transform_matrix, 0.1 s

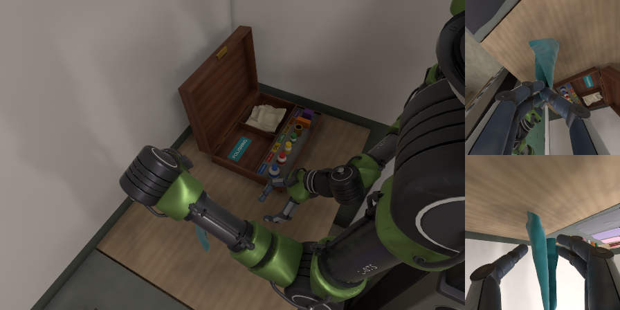R 329 35 172, 53 52 -67, -70 71 0, 45, tips 0 -32 145, 12 30 146, -12 32 147. L 453 167 348, -20 -26 -94, 78 -62 0, 0, tips 0 6 147, 12 -6 148, -12 -4 149. Base. Camera 173 450 983, 32 -52 -79, -87 -49 -3
right matrix: -0.474 -0.704 0.529 0.329 -0.470 0.710 0.524 0.035 -0.745 0.000 -0.668 0.172; gripper: 0.045; thumb: 0.000 -0.032 0.145; index: 0.012 0.030 0.146; middle: -0.012 0.032 0.147
left matrix: 0.589 0.782 -0.205 0.453 0.738 -0.624 -0.258 0.167 -0.329 0.001 -0.944 0.348; gripper: 0.000; thumb: 0.000 0.006 0.147; index: 0.012 -0.006 0.148; middle: -0.012 -0.004 0.149
base: 0.000 0.000 0.000

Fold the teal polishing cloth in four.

right matrix: -0.474 -0.704 0.528 0.329 -0.470 0.710 0.524 0.035 -0.744 0.000 -0.668 0.173; index: 0.012 0.031 0.146; middle: -0.012 0.031 0.147
left matrix: 0.608 0.768 -0.201 0.450 0.729 -0.641 -0.240 0.164 -0.313 -0.001 -0.950 0.357; thumb: 0.000 -0.002 0.144; index: 0.012 -0.001 0.145; middle: -0.012 0.003 0.145
